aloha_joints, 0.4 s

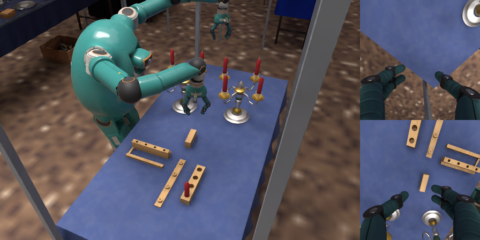R joints 88 73 -73 102 -81 88 45, 453 -270 1004, -1 1 -100, -100 -7 1, 46, tips 0 -32 145, 12 31 146, -12 31 146. L joints 89 71 -71 71 -82 95 -137, 532 393 1048, 0 0 -100, -92 -39 0, 60, tips 0 39 145, 12 -38 147, -12 -38 147. Torso joints 487. Base. Camera 550 -1329 1883, -12 74 -66, 99 14 -2
[1.554, 1.242, -1.232, 1.247, -1.434, 1.664, -2.383, 0.48, 0.000, 0.039, 0.145, 0.012, -0.038, 0.147, -0.012, -0.038, 0.147, 1.530, 1.271, -1.274, 1.788, -1.408, 1.529, 0.777, 0.36, 0.000, -0.032, 0.145, 0.012, 0.031, 0.146, -0.012, 0.031, 0.146, 0.487, 0.000, 0.000, 0.000]

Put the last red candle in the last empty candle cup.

[1.559, 1.248, -1.229, 1.255, -1.433, 1.666, -2.379, 0.48, 0.000, 0.039, 0.145, 0.012, -0.038, 0.147, -0.012, -0.038, 0.147, 1.441, 1.427, -1.316, 1.692, -1.415, 1.448, 0.532, 0.36, 0.000, -0.032, 0.145, 0.012, 0.031, 0.146, -0.012, 0.031, 0.146, 0.486, 0.000, 0.000, 0.000]
